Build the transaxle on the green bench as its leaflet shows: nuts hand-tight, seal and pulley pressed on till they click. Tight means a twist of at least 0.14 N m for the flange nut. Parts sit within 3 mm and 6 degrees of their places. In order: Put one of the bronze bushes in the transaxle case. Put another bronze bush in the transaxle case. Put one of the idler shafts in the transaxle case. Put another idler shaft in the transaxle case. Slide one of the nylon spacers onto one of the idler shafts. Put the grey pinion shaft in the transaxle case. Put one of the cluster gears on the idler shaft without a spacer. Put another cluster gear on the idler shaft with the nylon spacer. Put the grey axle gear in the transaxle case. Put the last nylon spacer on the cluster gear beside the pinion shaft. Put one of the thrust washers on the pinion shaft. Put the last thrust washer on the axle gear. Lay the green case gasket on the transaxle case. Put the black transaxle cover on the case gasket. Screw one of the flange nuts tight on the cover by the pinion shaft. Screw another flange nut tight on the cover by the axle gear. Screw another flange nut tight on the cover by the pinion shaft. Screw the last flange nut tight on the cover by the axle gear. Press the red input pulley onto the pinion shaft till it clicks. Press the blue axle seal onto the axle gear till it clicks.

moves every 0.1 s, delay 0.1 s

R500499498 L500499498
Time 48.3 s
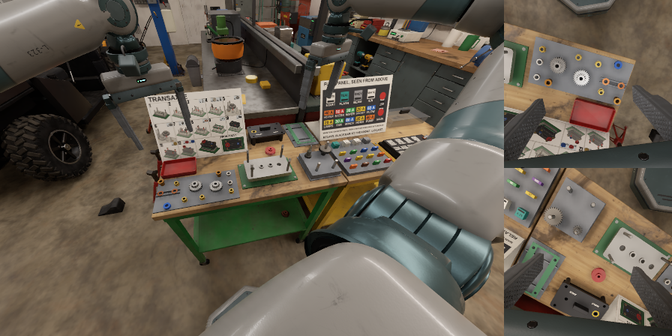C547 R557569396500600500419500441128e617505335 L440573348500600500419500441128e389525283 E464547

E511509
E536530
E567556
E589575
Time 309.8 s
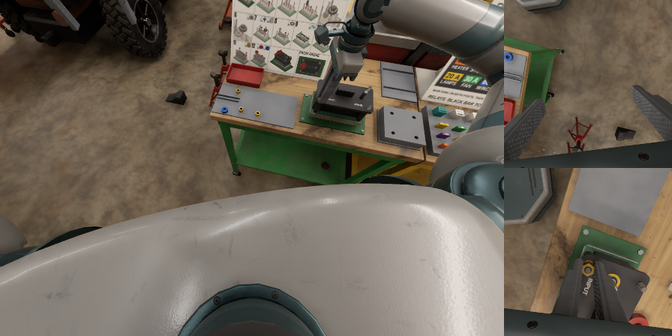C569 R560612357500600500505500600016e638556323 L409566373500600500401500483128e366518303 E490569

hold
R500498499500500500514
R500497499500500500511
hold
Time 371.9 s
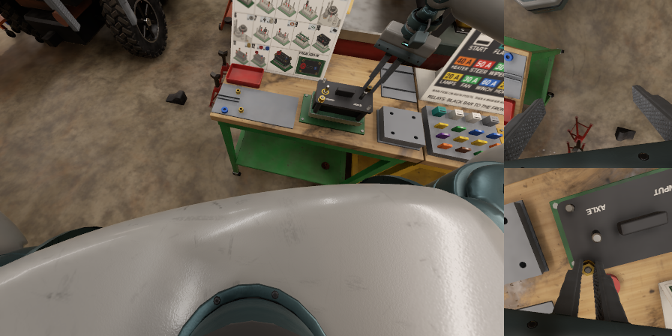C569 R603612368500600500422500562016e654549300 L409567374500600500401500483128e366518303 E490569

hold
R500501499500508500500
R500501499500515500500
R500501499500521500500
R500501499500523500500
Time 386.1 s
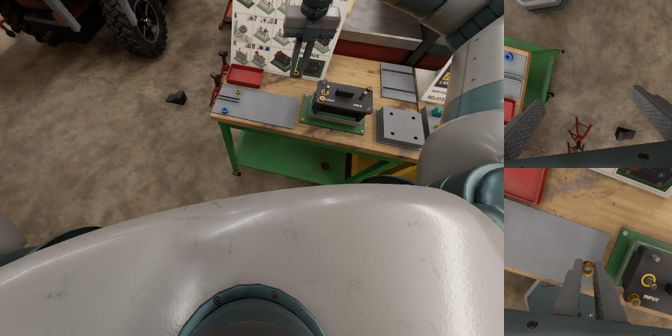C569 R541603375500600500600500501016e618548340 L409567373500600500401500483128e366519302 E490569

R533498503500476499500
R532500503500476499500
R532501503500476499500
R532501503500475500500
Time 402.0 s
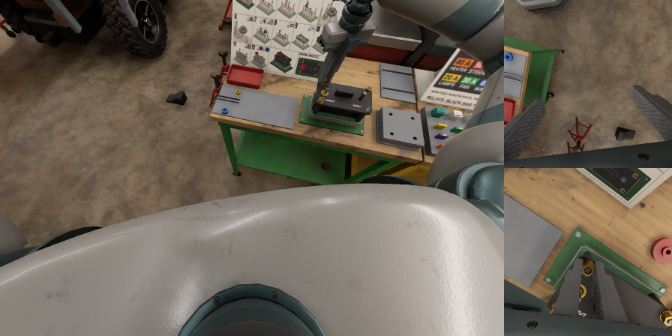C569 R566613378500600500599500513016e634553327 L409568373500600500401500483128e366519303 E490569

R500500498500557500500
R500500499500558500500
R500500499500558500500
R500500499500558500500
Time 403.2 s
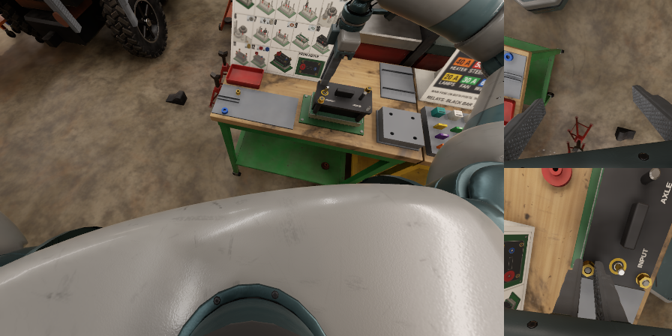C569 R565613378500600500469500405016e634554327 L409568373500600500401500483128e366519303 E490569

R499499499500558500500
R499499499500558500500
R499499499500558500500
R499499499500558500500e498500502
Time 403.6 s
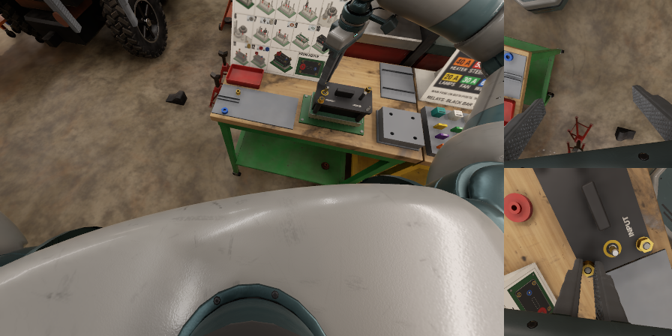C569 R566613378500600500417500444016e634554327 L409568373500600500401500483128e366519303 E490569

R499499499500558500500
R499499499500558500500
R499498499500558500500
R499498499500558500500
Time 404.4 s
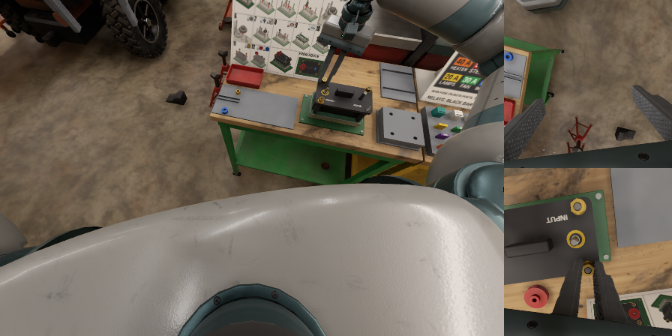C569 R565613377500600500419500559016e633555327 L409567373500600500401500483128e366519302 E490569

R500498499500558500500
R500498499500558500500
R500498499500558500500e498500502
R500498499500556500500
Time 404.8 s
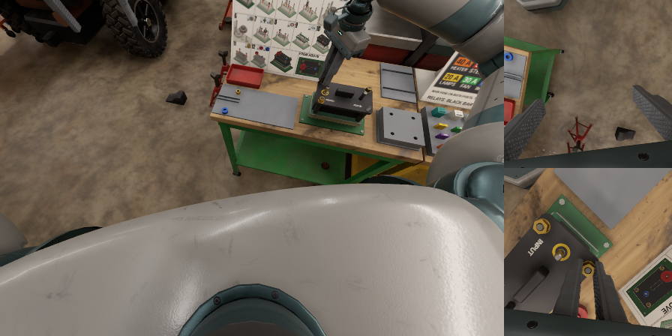C569 R566613377500600500471500596016e634555327 L409567373500600500401500483128e366519302 E490569

R500498499500540500500
R500498499500523500500
hold
hold
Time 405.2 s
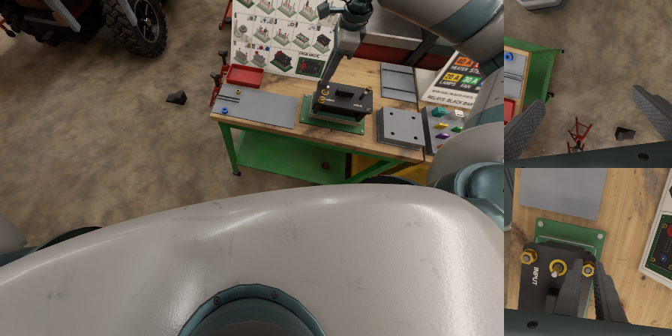C569 R566612377500600500522500598016e634555327 L409567373500600500401500483128e366519302 E490569

hold
hold
R500498499500500500515
R500498499500500500511
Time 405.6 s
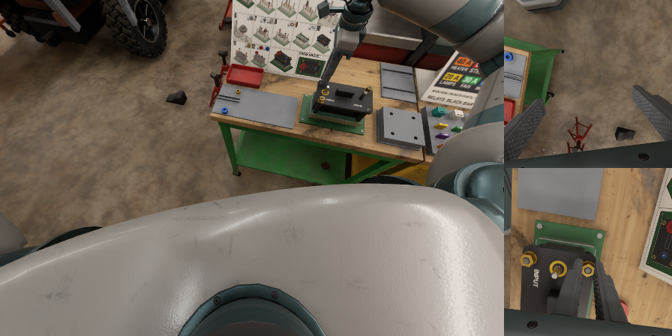C569 R566612377500600500523500597021e634555327 L409567373500600500401500483128e366519302 E490569

R500498499
hold
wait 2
R499499499500488500500
R499499499500466500500
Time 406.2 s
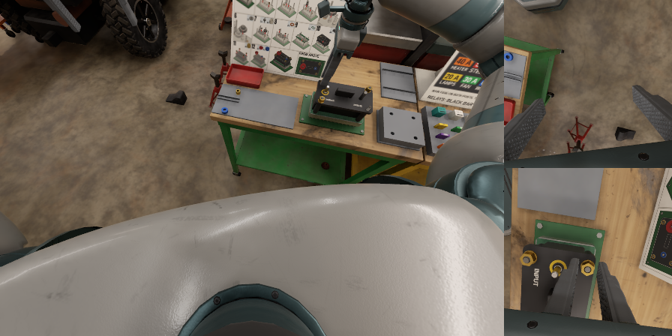C569 R566612378500600500523500597027e634554327 L409567373500600500401500483128e366519302 E490569

R499499499500446500500
R500499499500434500500e498498502
R500499498500430500500
R500499498501429500500
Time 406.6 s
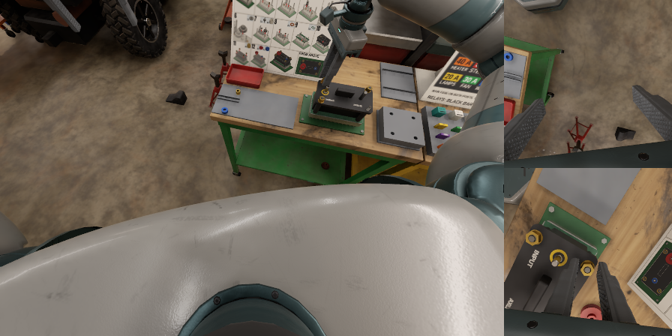C569 R566612378500600500476500597027e633555327 L409567373500600500401500483128e366519302 E490569

R499499498500428500500
R499499499500428500500
R499499499500428500500e497497503
R500499499500429500500
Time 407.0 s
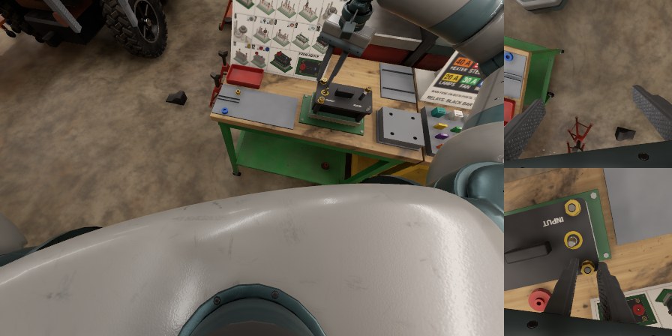C569 R565612378500600500413500550027e633555327 L409568373500600500401500483128e366519303 E490569

R500498499500429500500
R501498499500429500500
R500498499500428500500
R500499499500428500500
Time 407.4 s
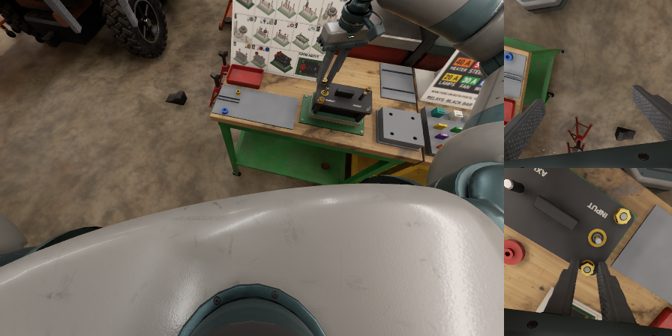C569 R565613378500600500404500473027e634554327 L409568373500600500401500483128e366519302 E490569

R500500499500428500500e500498501
R500500499501429500500
R500499499501429500500
R500498499500429500500
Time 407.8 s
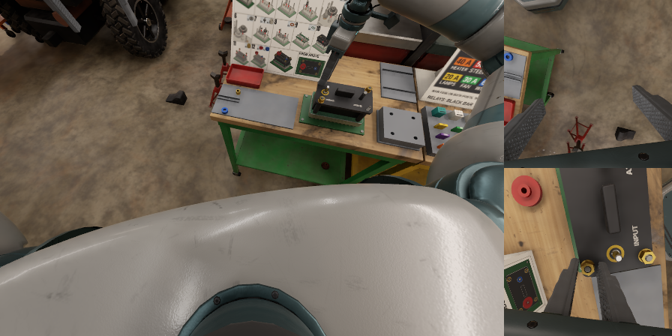C569 R565612378500600500453500412027e634553327 L409567373500600500401500483128e366519302 E490569

R500499499500428500500
R500499499500428500500e498498502
R500500499500428500500
R500499499500429500500
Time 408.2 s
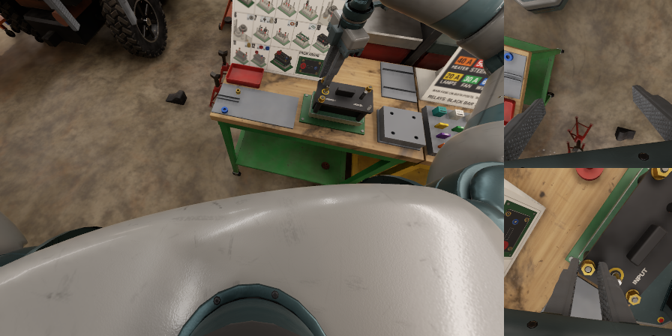C569 R565612378500600500532500405027e634552327 L409567373500600500401500483128e366518302 E490569

R499499499500429500500
R499499499500429500500
R499499499501428500500e499498501
R500499499500428501500
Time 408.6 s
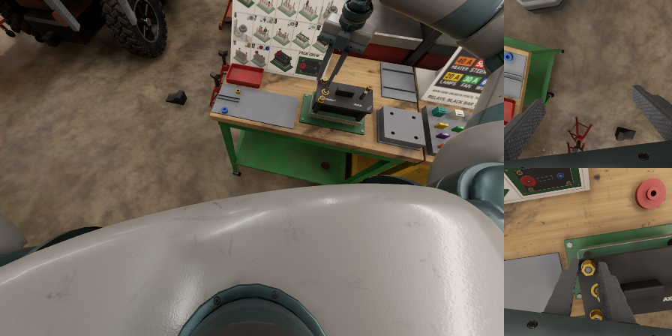C569 R565612377500600499590499457027e634552327 L409567373500600500401500483128e366518302 E490569

R500498499500440501500
R500499499500462500500
R500499499
hold
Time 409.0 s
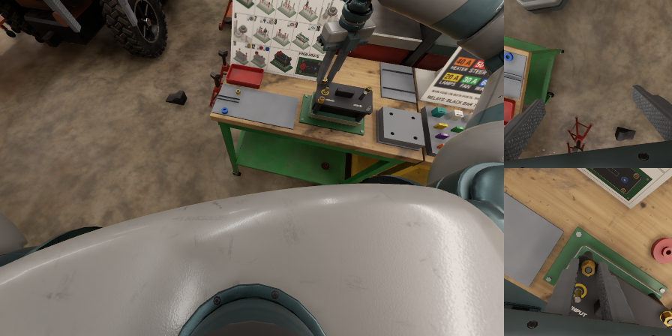C569 R565612377500600499597500524027e634552327 L409567373500600500401500483128e366519303 E490569

hold
hold
R500499499500500500495
hold
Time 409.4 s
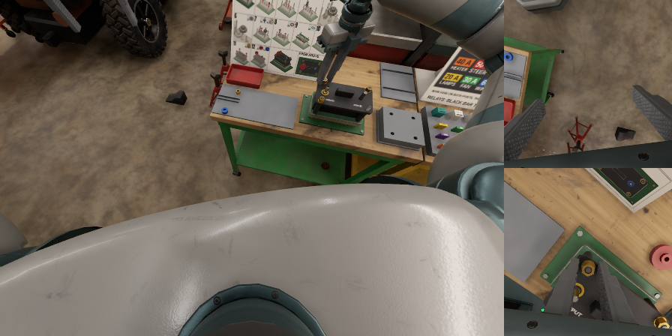C569 R565612377500600500596500529027e634552327 L409567373500600500401500483128e366519302 E490569

hold
R500499499
R500499499500500500478
hold
hold
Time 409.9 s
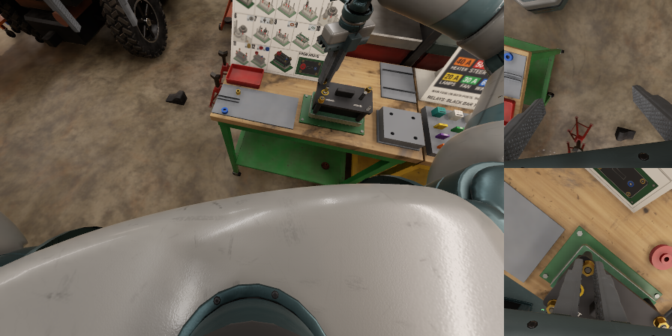C569 R566612377500600500596500529016e634552327 L409567373500600500401500483128e366519302 E490569

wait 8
R500500498500503500500
R500500499500518500500
R500500499500536500500
R500500499500550500500
R500500499500556500500e499500501
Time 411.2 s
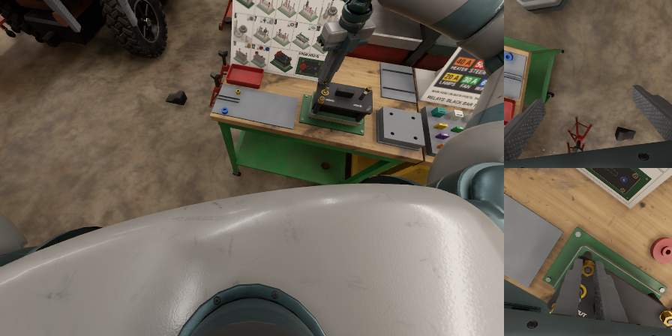C569 R566612378500600499599500514016e634552327 L409567373500600500401500483128e366519302 E490569

R500500499500557500500
R500500499501558500500
R500500499501558500500
R500500500500558500500
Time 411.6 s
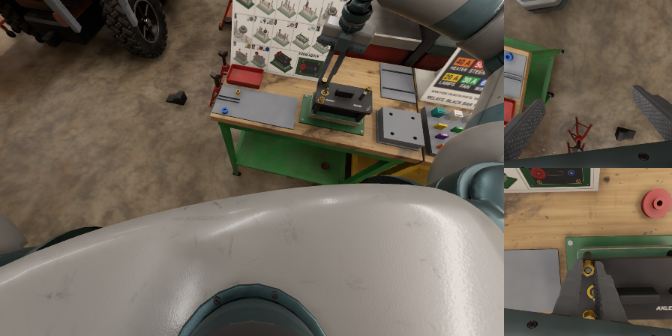C569 R566613378500600499588500452016e634553327 L409568373500600500401500483128e366519303 E490569

R500500500500558500500
R500500500500558500500e498500502
R500500500500558500500
R500500500500558500500
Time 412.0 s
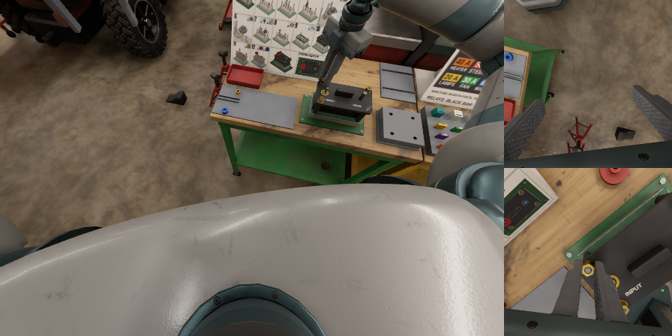C569 R566613378500600500541500409016e634554327 L409568373500600500401500483128e366519303 E490569

R500500499500558500500
R499500499500558500500
R499500499500558500500e498500502
R499500499500558500500
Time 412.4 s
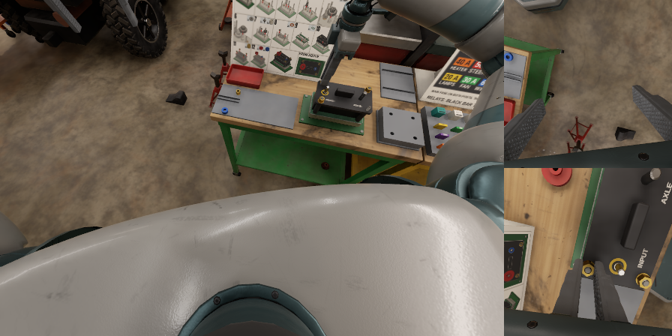C569 R566613378500600500477500403016e634554327 L409568374500600500401500483128e366519303 E490569

R499500499500558500500
R499500499500558500500
R499500499500558500500
R499500499500558500500
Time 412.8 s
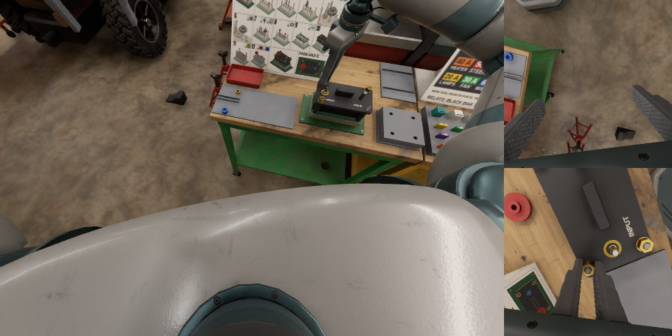C569 R566613378500600500422500437016e634553327 L409567374500600500401500483128e366519303 E490569

R499500500500558500500e498501502
R499500500500558500500
R499500500500558500500
R500500500500558500500
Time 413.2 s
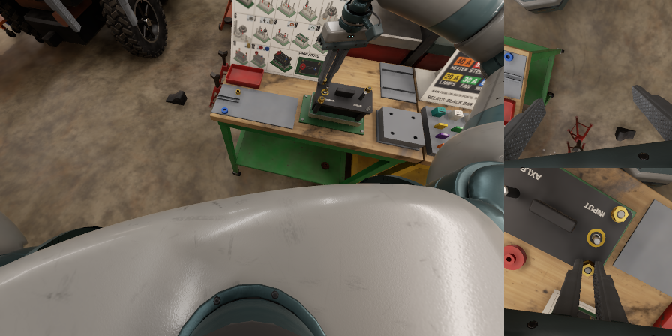C569 R566612378500600500400500497016e634554327 L409567374500600500401500483128e366519303 E490569

R500500500500558500500
R500500499500558500500e498500502
R500500499500559500500
R500499499500559500500
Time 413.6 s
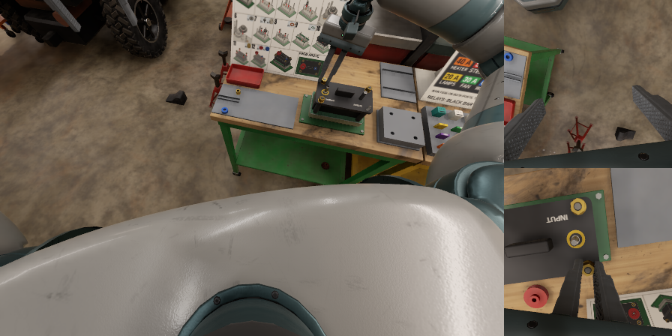C569 R566612378500600500419500559016e634554327 L409567374500600500401500483128e366519303 E490569

R500499499500558500500
R500499499500558500500
R500499499500558500500
R500499499500555500500e499500501
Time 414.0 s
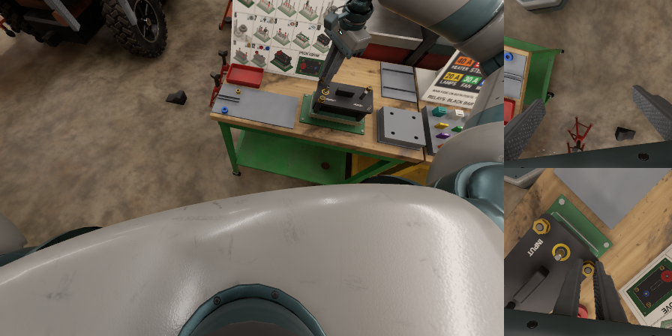C569 R566612377500600500472500596016e634554327 L409567373500600500401500483128e366518303 E490569

R500499499500540500500
hold
hold
hold
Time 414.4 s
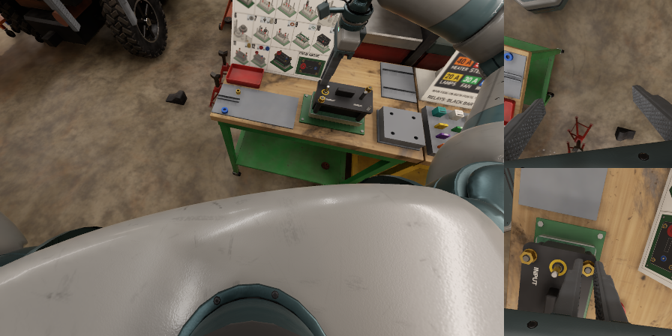C569 R566612377500600500522500598016e634554327 L409567373500600500401500483128e366519302 E490569

hold
hold
R500499498500500500515
R500499498500500500511
hold
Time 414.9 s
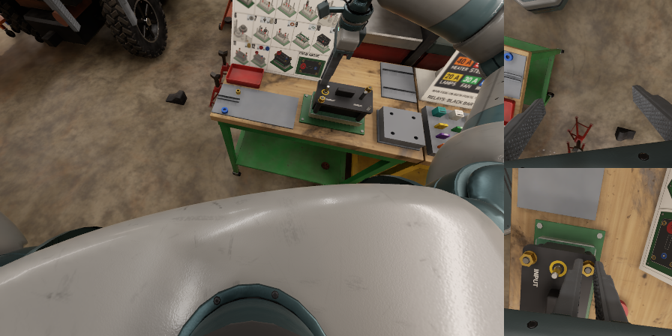C569 R566612377500600500523500597020e634554327 L409567373500600500401500483128e366519302 E490569

R500499499
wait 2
R500499499500489500500
R499499499500469500500
R499499499500450500500
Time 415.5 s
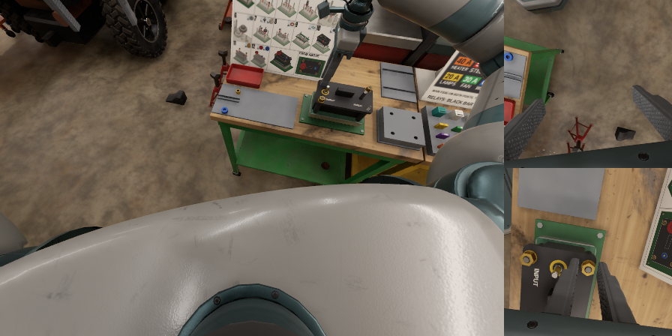C569 R566612377500600500521500598027e634554327 L409567373500600500401500483128e366519302 E490569

R499499499500438500500
R499499499500434500500
R500499499500432500500e498497502
R500499499500432500500
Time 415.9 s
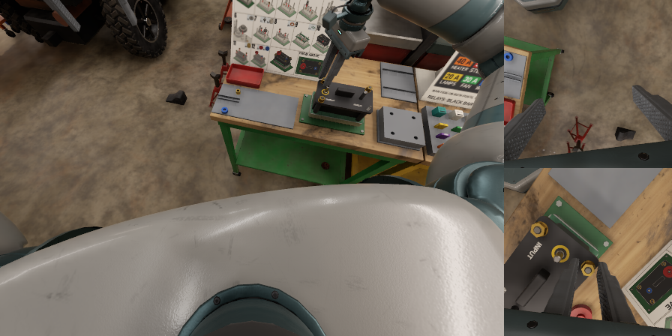C569 R566612377500600500452500588027e634555327 L409567373500600500401500483128e366518302 E490569

R500499500500432500500
R500499499500433500500
R500499499500433500500
R500498499500433500500
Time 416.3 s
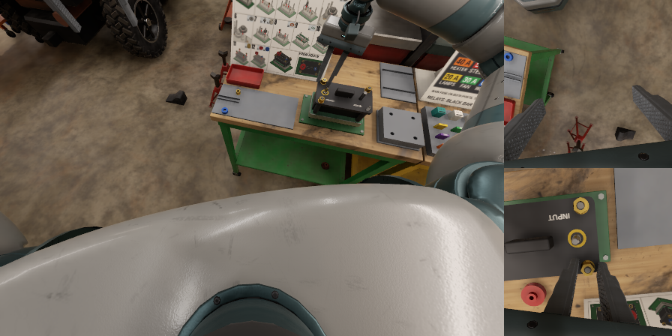C569 R566613378500600500408500539027e634554327 L409567373500600500401500483128e366519302 E490569

R500499499500432500500e500497501
R500499499500432500500
R500499499500432500500
R500498499500432500500
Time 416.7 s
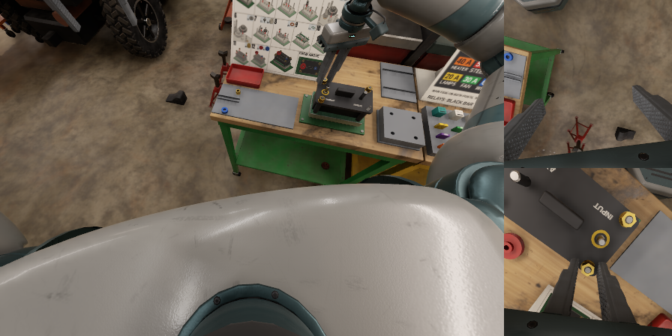C569 R565612378500600500406500465027e634553327 L409567373500600500401500483128e366518302 E490569

R500499499500433500500
R500499499500433500500e499498501
R500499499500433500500
R500499499501432500500
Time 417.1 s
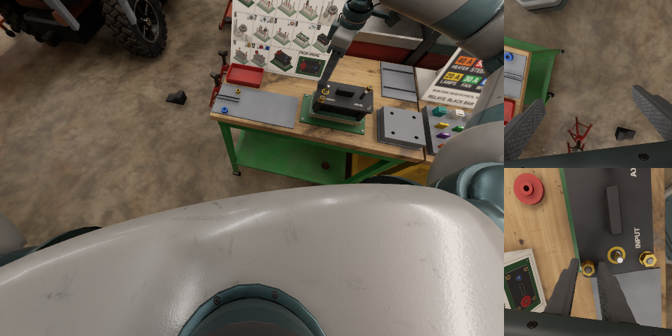C569 R565612378500600500456500410027e634553327 L409566373500600500401500483128e366518302 E490569

R500499499501432500500
R499499499500432500500
R500499499500432500500
R500499499500444500500e498498502
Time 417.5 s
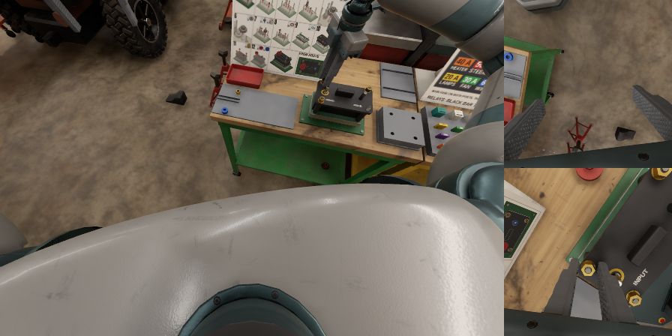C569 R566613378500600500530500405027e634553327 L409567373500600500401500483128e366519302 E490569

R500499499500464500500
hold
hold
hold
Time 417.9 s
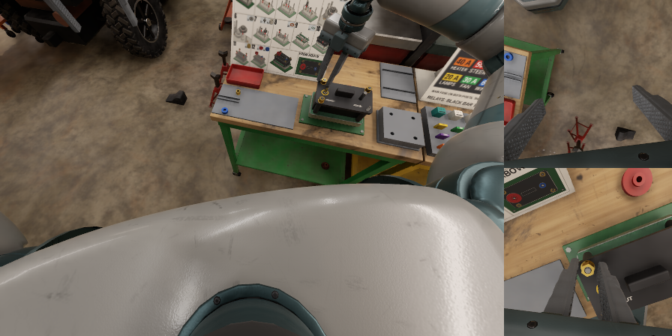C569 R566613378500600499572500431027e634553327 L409567373500600500401500483128e366519302 E490569

hold
R500499499500503500495
R500499499500505500473
hold
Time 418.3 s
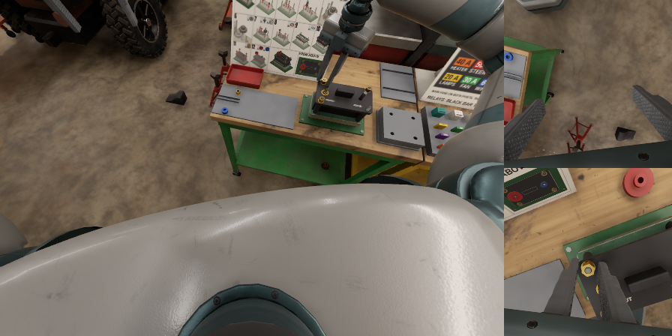C569 R566613378500600499572500431017e634553327 L409567373500600500401500483128e366519302 E490569

hold
hold
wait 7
R500499499501503500500
R500499499501515500500
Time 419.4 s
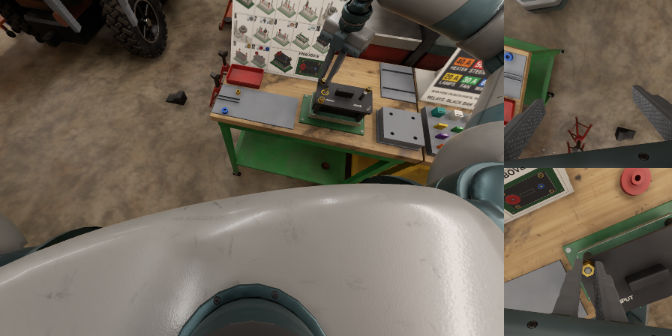C569 R566613378500600499570500428016e634553327 L409567373500600500401500483128e366519303 E490569

R500499499501529500500
R500499499500539500500
R499499499500544500500
R499500499500545500500
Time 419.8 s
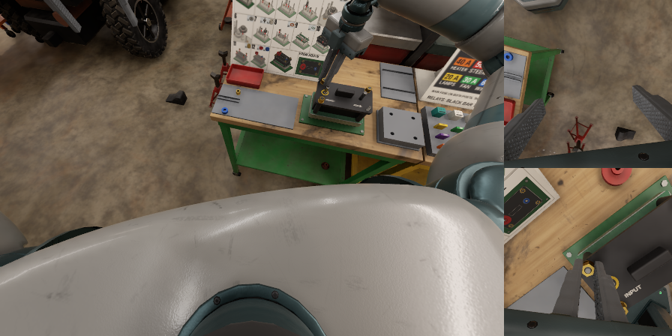C569 R566613378500600500545500411016e634553327 L409567373500600500401500483128e366519302 E490569

R499500499500546500500e498500502
R499500499500546500500
R499500499500546500500
R500500499500546500500
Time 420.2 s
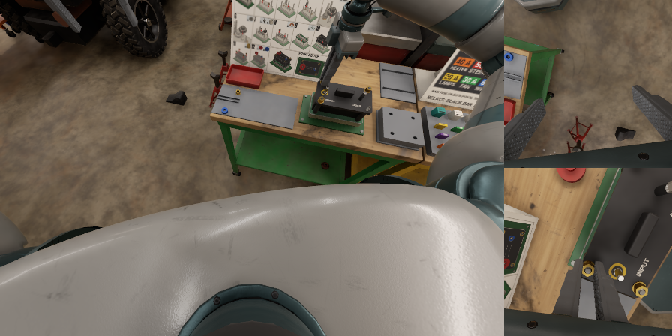C569 R566613378500600500488500401016e634553327 L409567373500600500401500483128e366519303 E490569

R500500499500546500500
R500499500500546500500
R500499500500546500500e498500502
R500499500500546500500
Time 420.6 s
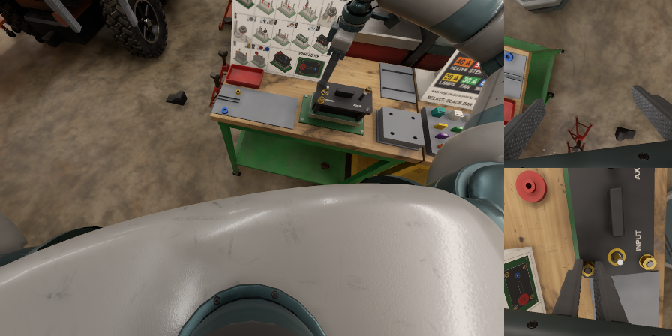C569 R566613378500600500446500416016e634554327 L409567374500600500401500483128e366519303 E490569

R500499500500546500500
R500499500500546500500
R500499500501546500500
R500499500501546500500
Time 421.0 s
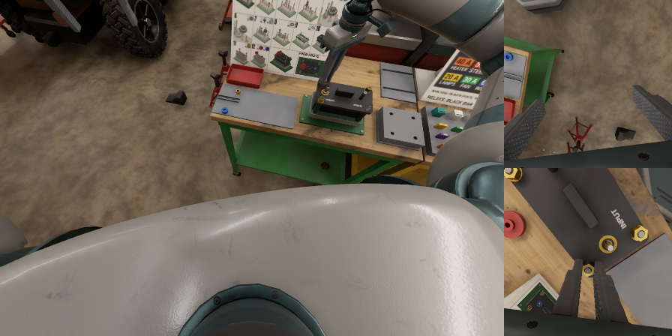C569 R566613378500600500411499454016e634554327 L409567374500600500401500483128e366519303 E490569

R500499500501546500500e498499502
R500499500500547500500
R500499500500547500500
R500499499500546500500
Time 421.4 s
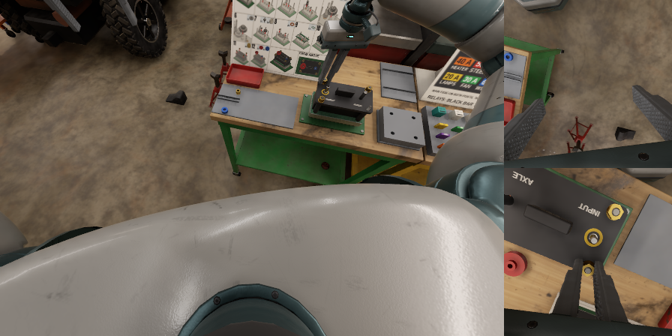C569 R566612378500600500400500504016e634553327 L409567374500600500401500483128e366518303 E490569

R500499499500544499500
R501499499500532499500
hold
hold
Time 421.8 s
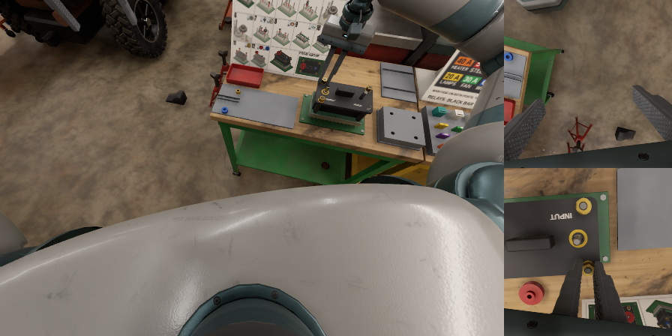C569 R566612377500600500412500547016e634554327 L409567373500600500401500483128e366518303 E490569

hold
hold
hold
R501499499500508500500
R501499499500515500500
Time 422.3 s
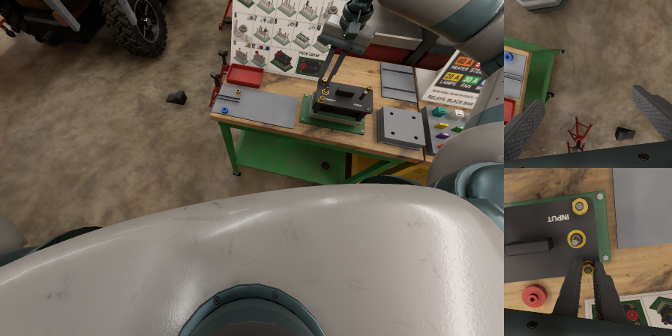C569 R566612377500600500413500550016e634554327 L409567373500600500401500483128e366518303 E490569

R501499499500521500500
R501499499500523500500
R500499499500524500500
R500498499500524499500
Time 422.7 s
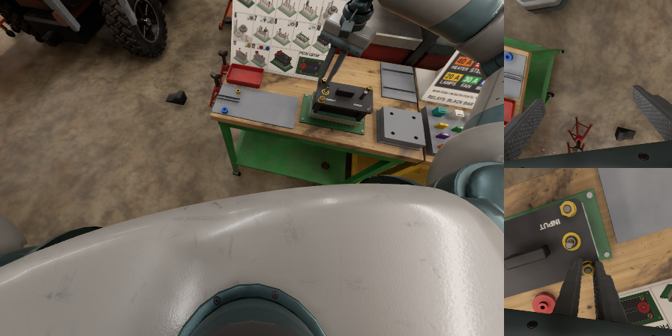C569 R566612377500600500425500567016e634554327 L409567373500600500401500483128e366518302 E490569

R500498499500518499500e498498502
hold
hold
hold
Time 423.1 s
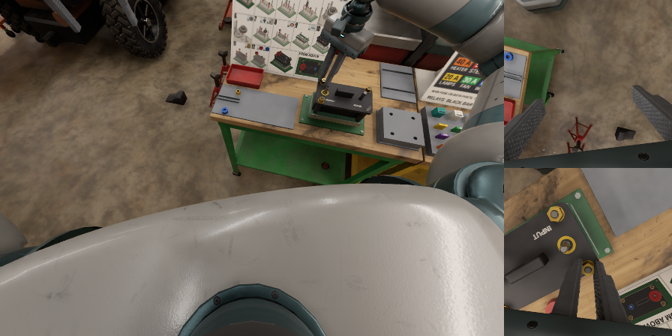C569 R566613377500600500439500579017e634555327 L409568373500600500401500483128e366519302 E490569

hold
R500498499500501500515
R500497499
hold
R500496498
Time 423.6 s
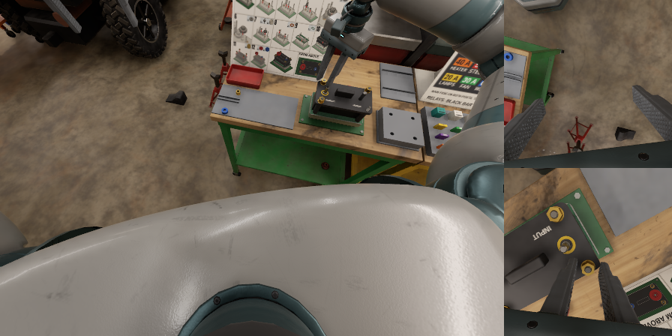C569 R566613378500600500439500579032e634555327 L409568373500600500401500483128e366519302 E490569

R499488498
R498478498
R497470499
R496468499
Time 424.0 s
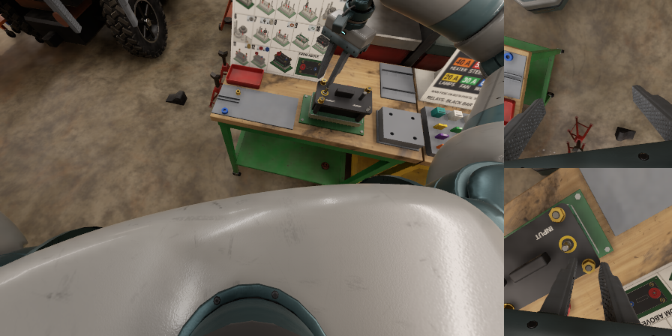C569 R566610377500600500439500580032e634554327 L409568373500600500401500483128e366519302 E490569

R497476499
hold
hold
hold
